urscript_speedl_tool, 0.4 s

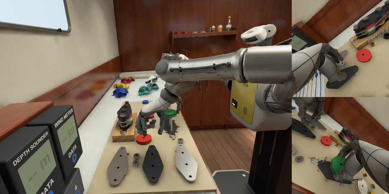R 100 344 767, 0 100 0, -100 0 0, 61, tips 12 13 134, 26 87 135, 7 92 135, -11 47 60. L 4 334 570, 0 100 0, 100 0 -1, 42, tips 14 -22 134, 26 -80 136, 7 -80 136, -11 -44 72. Base. Camera 1269, -2 32 95, 100 6 0

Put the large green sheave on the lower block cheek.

speedl(in_tool([0.002, -0.001, 0.024, 0.00, 0.00, 0.00]), a=5) # right
rq_move(141) # right
set_thumb([0.002, 0.002, 0.000]) # right
set_index([0.000, 0.000, 0.000]) # right
set_middle([0.000, 0.000, 0.000]) # right
set_ring([0.000, 0.000, 0.000]) # right
speedl(in_tool([0.000, 0.000, 0.000, 0.00, 0.00, 0.00]), a=5) # left
rq_move(152) # left
set_thumb([0.000, 0.000, 0.000]) # left
set_index([0.000, 0.000, 0.000]) # left
set_middle([0.000, 0.000, 0.000]) # left
set_ring([0.000, 0.000, 0.000]) # left
set_base([0.000, 0.000, 0.000])
